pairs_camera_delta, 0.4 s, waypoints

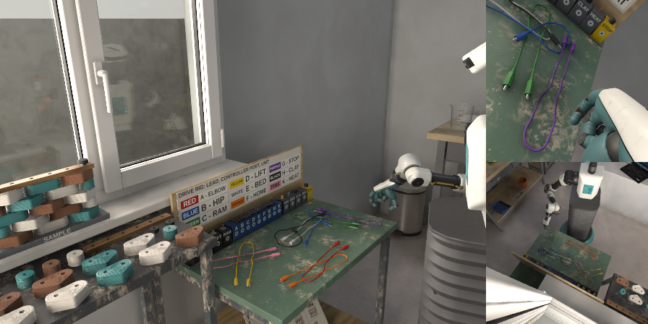R 581 191 1648, 10 96 25, -70 -11 71, 37, tips 15 11 113, 15 82 114, 6 44 74, -10 40 66, -21 39 60. Base. Camera 783, -4 -95 -30

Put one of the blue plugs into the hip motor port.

position x=+2 y=-1 z=-1 rotation rx=+0.1 ry=-0.1 rz=+0.2 grip=-1 thumb thumb_x=+0 thumb_y=+0 thumb_z=+0 index index_x=+0 index_y=+0 index_z=+0 middle middle_x=+0 middle_y=+0 middle_z=+0 ring ring_x=+0 ring_y=+0 ring_z=+0 little little_x=+0 little_y=+1 little_z=-1 | base forward=+19 left=+7 turn_left=+3.4
